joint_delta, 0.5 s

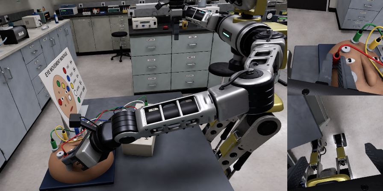R joints 104 38 -66 118 -63 113 -92, 316 -130 278, 0 0 -100, 0 -100 0, 110. L joints 82 63 -96 58 -60 26 -31, 647 502 94, 81 -11 -58, -14 -99 1, 11. Torso joints 405. Base. Camera 407 880 487, 7 -88 -48, -100 -6 -5

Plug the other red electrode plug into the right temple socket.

R499500500501499499500500 L502500500500497499500512
